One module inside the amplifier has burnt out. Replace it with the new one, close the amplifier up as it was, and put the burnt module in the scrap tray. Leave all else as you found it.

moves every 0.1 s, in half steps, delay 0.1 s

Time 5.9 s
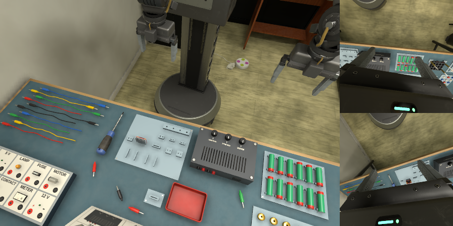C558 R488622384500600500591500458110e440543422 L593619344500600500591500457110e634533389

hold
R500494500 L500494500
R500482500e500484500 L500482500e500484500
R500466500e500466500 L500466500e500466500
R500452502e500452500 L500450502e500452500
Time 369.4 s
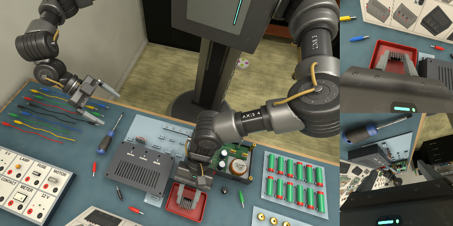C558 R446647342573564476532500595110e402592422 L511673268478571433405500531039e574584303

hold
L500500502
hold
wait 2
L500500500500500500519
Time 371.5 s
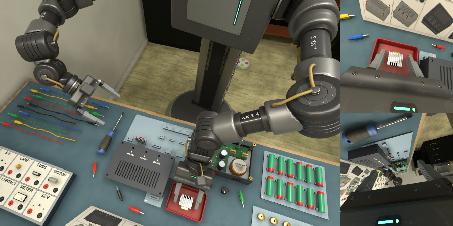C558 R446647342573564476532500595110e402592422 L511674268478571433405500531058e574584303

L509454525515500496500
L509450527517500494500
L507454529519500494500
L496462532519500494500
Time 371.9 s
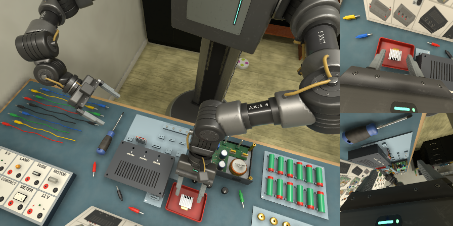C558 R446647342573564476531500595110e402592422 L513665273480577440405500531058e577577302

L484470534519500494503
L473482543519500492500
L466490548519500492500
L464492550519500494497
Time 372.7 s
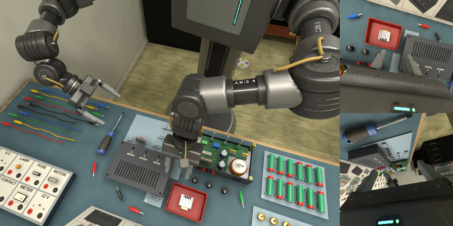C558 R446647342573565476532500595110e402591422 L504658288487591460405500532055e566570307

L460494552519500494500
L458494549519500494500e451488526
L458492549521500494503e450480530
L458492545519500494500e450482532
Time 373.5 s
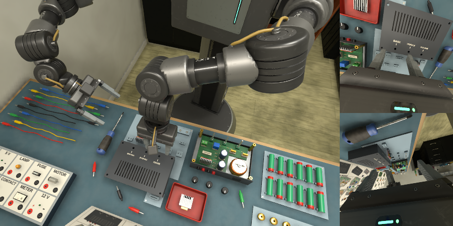C558 R446647342573564476532500595110e402591422 L487655309495599486405500531057e547565318

L453506539510500497500e451514536
L451506536510500497500
L453508537510500497500
L460512533510500497500
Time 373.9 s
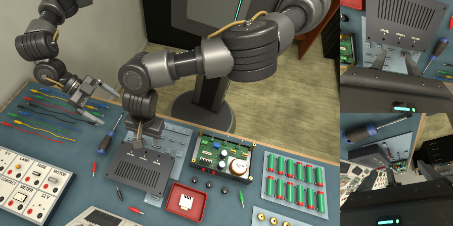C558 R446646342573564476532500595110e402591422 L478656316498600494405500531052e537567326

L464516530508500497500
L478522519506500499500
L491528509
L500528502
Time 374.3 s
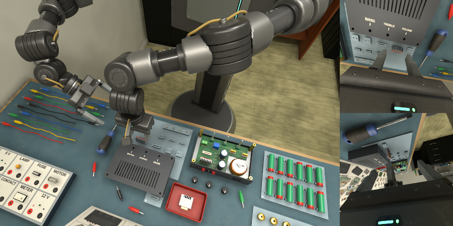C558 R446647342573564476532500595110e402591422 L471659322500600500405500531052e529572333

L500522500
L500512500
hold
hold
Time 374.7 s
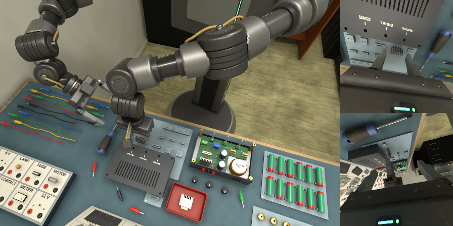C558 R446647342573565476531500595110e402591422 L471663322500600500405500531052e529575334

hold
hold
hold
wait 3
L500504500
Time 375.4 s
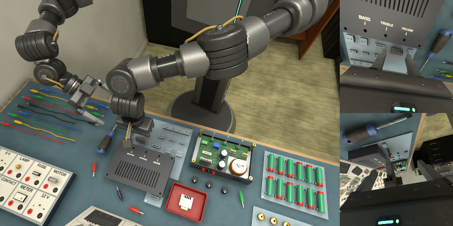C558 R446647342573564476532500595110e402591422 L471664323500600500405500531052e529575333

L500510500
L500518502
L500522502
L502526502
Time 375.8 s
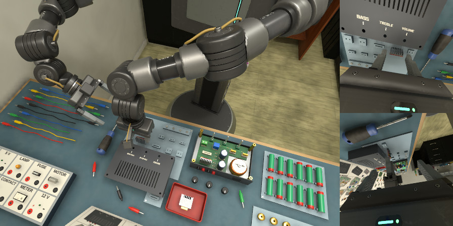C558 R446647342573564476532500595110e402591422 L471666323500600500405500531052e529576334

L502526500
L502522500
L500516500
L500512500
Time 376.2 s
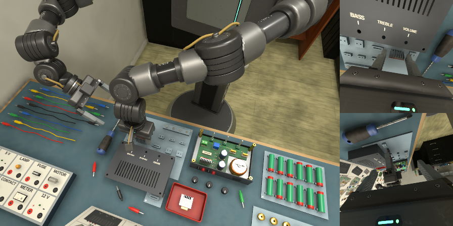C558 R446647342573564476532500595110e402591422 L471670323500600500405500531052e528580334

L500510500
hold
hold
hold
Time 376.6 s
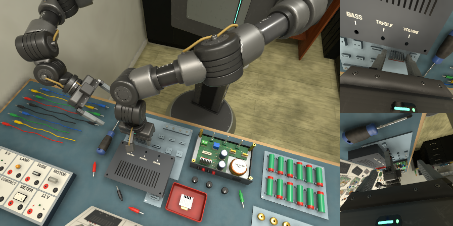C558 R446647342573564476532500595110e402591422 L471672323500600500405500531052e528581334

L500498500500500500460
L500498500500500500460
L500500500500500500460
L500500500500500500460
L500500500500500500490
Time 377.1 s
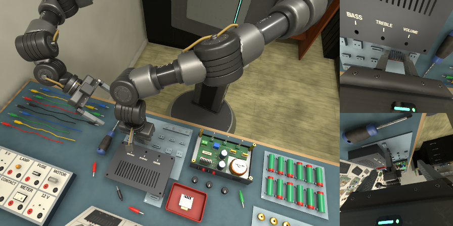C558 R446647342573564476532500595110e402591422 L471672323500600500405500531039e528581334

L500500500500500500490
L500500500500500500490
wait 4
L500498500
L500496500
L500494502
L500492502
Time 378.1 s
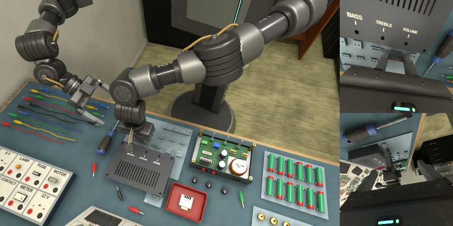C558 R446647342573564476532500595110e402591422 L471672323500600500405500531039e528581334

L500492502
L500492500
L500492500
L500492500
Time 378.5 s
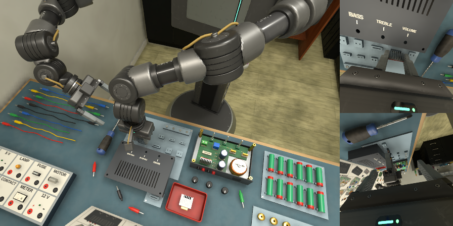C558 R446647342573564476532500595110e402591422 L470670323500600500405500531039e528580334

L500494500
L500496500
L500496500
L500496500
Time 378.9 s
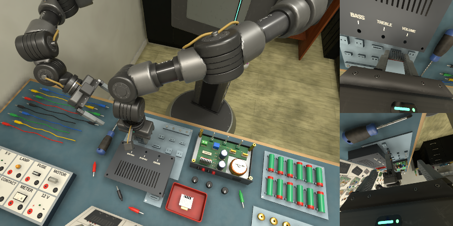C558 R446647342573564476532500595110e402591422 L470669323500600500405500531039e528579334

hold
hold
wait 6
L502490498
L504480498
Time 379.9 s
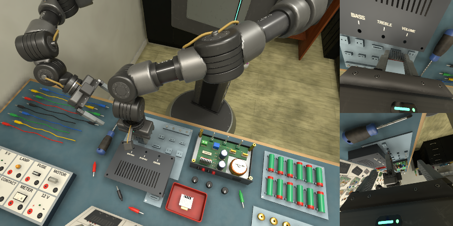C558 R446647342573564476532500595110e402591422 L470669323500600500405500531039e528579334

L504464498
L504456498
L510456497
L521466496
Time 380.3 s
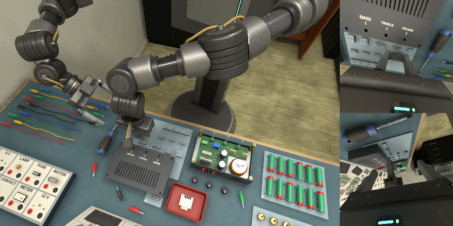C558 R446647342573564476531500595110e402591422 L471662322500600500405500531039e529575333

L533480496
L543490491
L551496492
L553496492
